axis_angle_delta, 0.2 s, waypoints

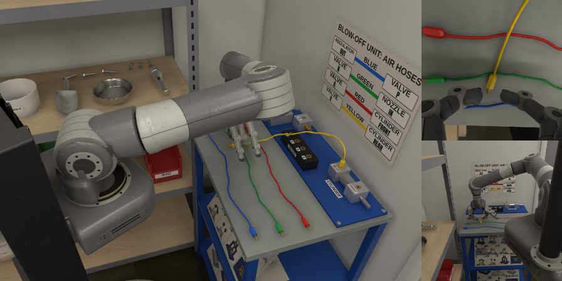R 604 108 39, -3 -7 -100, -33 -94 7, 26, tips 0 -26 158, 30 125 157, 0 23 160, -30 125 157. Base. Camera -124 -590 870, 51 58 -64, 75 -66 1

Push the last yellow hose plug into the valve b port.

position: 0.0 -0.1 -0.5; rotation: 0.04 -0.97 -0.24 0.1; gripper: 2.5; thumb: 0.0 0.1 0.1; index: 0.0 0.0 0.0; middle: 0.0 -0.1 0.0; ring: 0.0 0.0 0.0
base: 0.0 0.0 0.0
